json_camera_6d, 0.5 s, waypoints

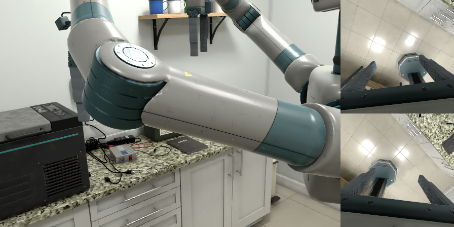R 100 -216 1088, 4 96 28, 32 -28 91, 128. L -165 -14 749, 4 96 28, 32 -28 91, 128. Base. Camera 694, -4 -96 -28
{"right": {"position": [0.100, -0.216, 1.088], "rotation": [-0.948, -0.052, 0.314, 0.316, -0.282, 0.906], "gripper": 0.128}, "left": {"position": [-0.165, -0.014, 0.749], "rotation": [-0.948, -0.052, 0.313, 0.315, -0.282, 0.906], "gripper": 0.128}, "base": [0.000, 0.000, 0.000]}

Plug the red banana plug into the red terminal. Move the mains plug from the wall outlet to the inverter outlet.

{"right": {"position": [0.097, -0.215, 1.092], "rotation": [-0.948, -0.051, 0.315, 0.317, -0.279, 0.907], "gripper": 0.128}, "left": {"position": [-0.167, -0.014, 0.753], "rotation": [-0.948, -0.051, 0.314, 0.315, -0.278, 0.907], "gripper": 0.128}, "base": [0.064, -0.052, -0.052]}
